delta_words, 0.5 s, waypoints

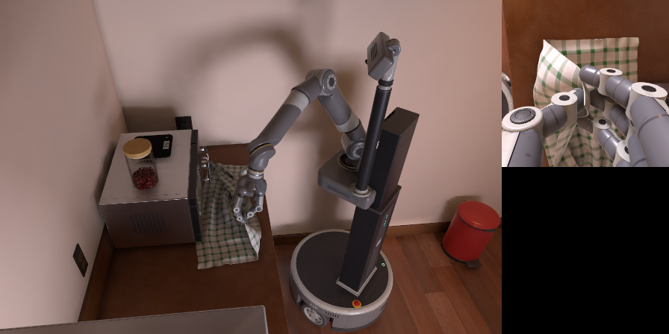R -41 1069 1002, -24 94 -23, -97 -26 -5, 0, tips 0 -9 176, 30 2 177, 0 13 181, -30 0 177. Camera 2166, -1 64 77, 100 1 0

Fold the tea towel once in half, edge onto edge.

R left 46 down 11 near 19 tipaway 5 tipleft 3t500504499i500500499m500491497r500500500
